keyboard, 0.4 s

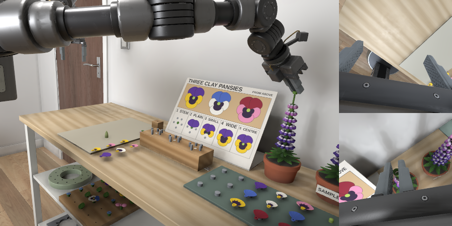R 395 99 739, 68 68 28, 38 0 -92, 11. L -481 83 1257, 0 100 0, 97 0 -26, 110. Base. Camera 399, 2 26 97, 100 -6 0

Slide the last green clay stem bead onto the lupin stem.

R> f4 x4
